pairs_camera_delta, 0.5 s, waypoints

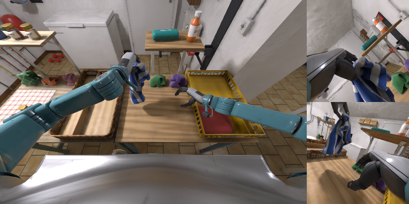R 155 -14 595, -55 32 78, -38 -92 11, 58, tips 15 11 125, 21 83 125, 4 84 125. L -84 -167 490, 12 -10 99, -14 98 11, 3, tips 20 -42 122, 25 -61 126, 4 -59 125. Base. Head 0 57. Camera 661, 0 -54 -84

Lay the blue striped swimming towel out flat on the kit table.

R: position x=-15 y=-9 z=-9 rotation rx=-11.4 ry=-11.5 rz=+12.3 grip=+2 thumb thumb_x=+0 thumb_y=-2 thumb_z=-1 index index_x=+0 index_y=+1 index_z=+0 middle middle_x=+0 middle_y=+1 middle_z=+0 | L: position x=-4 y=-19 z=-53 rotation rx=+3.3 ry=+0.8 rz=+0.3 grip=-3 thumb thumb_x=-1 thumb_y=-23 thumb_z=-11 index index_x=-5 index_y=+22 index_z=-10 middle middle_x=+1 middle_y=+10 middle_z=-5 | base forward=+0 left=+0 turn_left=+0.0
